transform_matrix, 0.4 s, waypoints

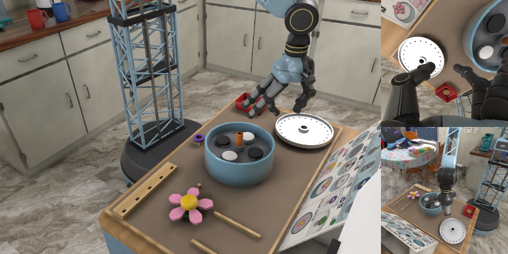R 804 -176 149, 0 0 -100, -59 -81 0, 42, tips 0 -34 176, 30 125 157, 0 32 178, -30 123 159. Camera 1179 -950 666, -59 57 -58, 71 70 -4
matrix: 0.807 -0.591 0.000 0.804 -0.591 -0.807 0.001 -0.176 -0.001 -0.001 -1.000 0.149; gripper: 0.042; thumb: 0.000 -0.034 0.176; index: 0.030 0.125 0.157; middle: 0.000 0.032 0.178; ring: -0.030 0.123 0.159

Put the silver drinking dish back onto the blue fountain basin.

matrix: 0.807 -0.591 -0.001 0.828 -0.591 -0.807 0.002 -0.084 -0.001 -0.001 -1.000 0.095; index: 0.030 0.124 0.157; middle: 0.000 0.031 0.178; ring: -0.030 0.125 0.157
